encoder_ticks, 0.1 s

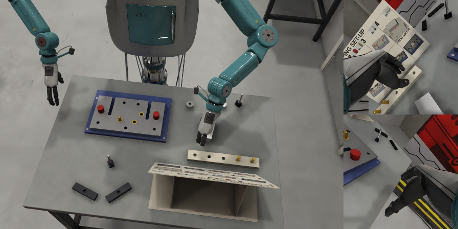R joints -7 92 -30 126 22 -37 73, 349 -389 118, 0 0 -100, 100 0 0, 96, tips 15 -12 123, 21 106 124, 4 106 125. L joints 54 47 -69 95 41 -50 38, 536 227 114, 3 -1 -100, -96 27 -3, 27, tips 15 -26 125, 21 -68 125, 4 -68 125. Torso joints 442. Base. Camera 1126 83 1180, -54 1 -84, -3 100 4
1964,3089,1707,3483,2299,1626,2884,96,15,-12,123,21,106,124,4,106,125,2663,2585,1260,3123,2518,1474,2477,27,15,-26,125,21,-68,125,4,-68,125,442,0,0,2048

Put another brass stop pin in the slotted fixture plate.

1964,3089,1707,3483,2300,1625,2883,96,15,-12,123,21,106,124,4,106,125,2671,2609,1271,3061,2577,1504,2422,27,15,-26,125,21,-68,125,4,-68,125,442,0,0,2048
